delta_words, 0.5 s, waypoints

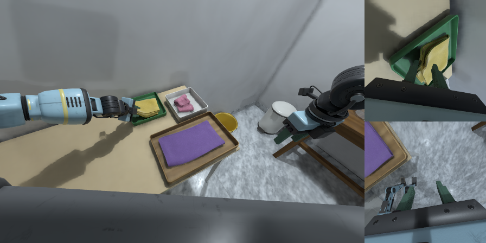R 355 359 209, 0 100 1, 99 0 14, 55. L -257 507 474, 15 78 60, 19 -62 76, 34. Base. Head 3 52. Camera 562, 0 78 62, 100 0 0

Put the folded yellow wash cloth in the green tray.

R down 1 tipaway 0 L left 3 up 28 near 14 tipnear 2 tipleft 1 open 20 B500500500
